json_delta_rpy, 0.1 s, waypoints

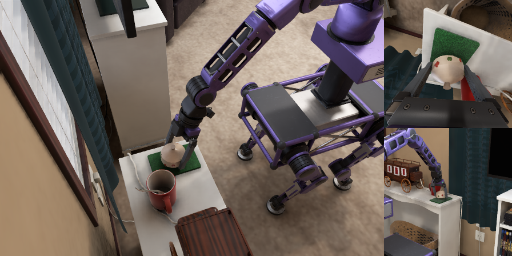R 716 159 35, 37 8 -93, -22 97 0, 79. Camera 858 697 825, -22 -60 -76, -94 34 0

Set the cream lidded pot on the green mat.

{"arm": {"position": {"x": 0.1, "y": 0.7, "z": 0.5}, "rotation": {"roll": -0.1, "pitch": 0.0, "yaw": 0.7}, "grip": 1.00}}
